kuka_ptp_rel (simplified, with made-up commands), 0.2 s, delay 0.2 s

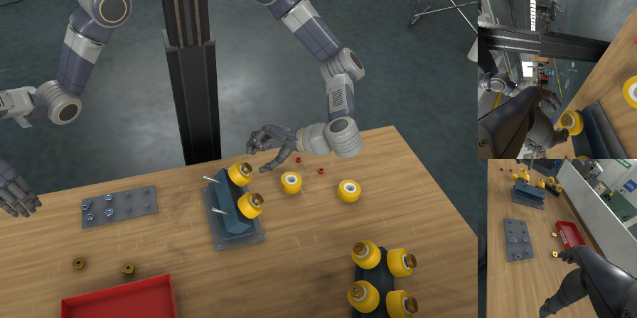R joints 70 44 -19 76 56 -114 -74, 389 -491 153, 0 0 -100, 71 70 0, 96, tips 15 -12 123, 21 106 124, 4 106 125, -13 107 122, -28 104 102. L joints 36 54 -66 69 108 -108 -146, 425 81 147, 4 -69 -72, 98 18 -12, 44, tips 15 -17 124, 23 -76 125, 6 -76 125, -10 -41 66, -21 -39 59. Torso joints 664. Base. Camera 1010 -122 870, -63 16 -76, 25 97 0

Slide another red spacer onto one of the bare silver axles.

L: PTP_REL {A1 3.81, A2 -0.56, A3 0.49, A4 3.59, A5 -1.29, A6 1.61, A7 5.97}
L: GRIP(46.2)
L: SET_thumb({thumb_x 0.2, thumb_y 1.3, thumb_z 0.1})
